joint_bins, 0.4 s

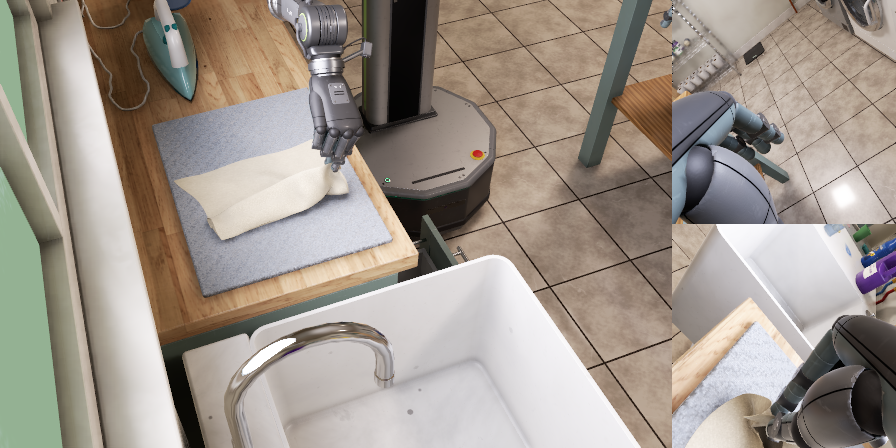R joints 30 34 76 23 -68 -9, 755 -528 953, 3 -26 -97, 100 9 0, 0, tips 15 47 150, 19 64 150, 8 53 74, -12 51 67, -26 50 60. L joints 32 13 97 9 -91 10, 729 265 1006, 0 0 -100, -100 0 0, 114, tips 18 13 147, 25 -124 148, 5 -124 149, -15 -125 145, -33 -123 122. Torso joints 869. Camera 1721 -848 1879, -64 21 -73, 34 94 -3

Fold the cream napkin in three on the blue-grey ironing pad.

128 128 128 128 128 128 0 128 128 128 128 128 128 128 128 128 128 128 128 128 128 128 128 128 128 128 128 128 255 128 128 128 128 128 128 128 128 128 128 128 128 128 128 128 128
